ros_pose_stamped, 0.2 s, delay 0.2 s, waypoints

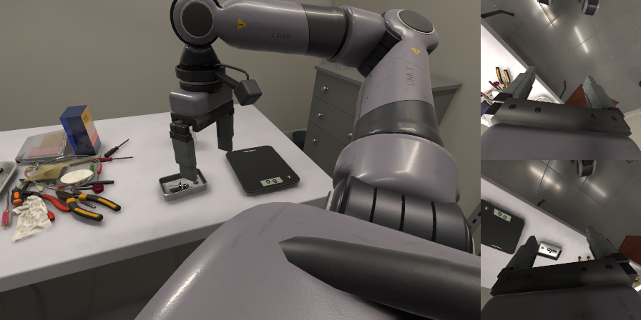R 304 -368 212, 0 0 -100, 7 100 0, 94. L 403 -6 292, 0 0 -100, 0 100 0, 94. Camera 98 -80 434, 37 -75 -55, -89 -45 0
right_pose: {position: {x: 0.3042, y: -0.3676, z: 0.2120}, orientation: {x: 0.035, y: 0.999, z: 0.000, w: 0.000}}
right_gripper: {position: 0.0940}
left_pose: {position: {x: 0.4033, y: -0.0057, z: 0.2920}, orientation: {x: 0.000, y: 1.000, z: 0.000, w: 0.000}}
left_gripper: {position: 0.0940}

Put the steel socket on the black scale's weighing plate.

right_pose: {position: {x: 0.3474, y: -0.3854, z: 0.1873}, orientation: {x: 0.285, y: 0.958, z: 0.000, w: -0.002}}
right_gripper: {position: 0.0290}
left_pose: {position: {x: 0.4035, y: -0.0057, z: 0.2920}, orientation: {x: 0.000, y: 1.000, z: 0.000, w: 0.000}}
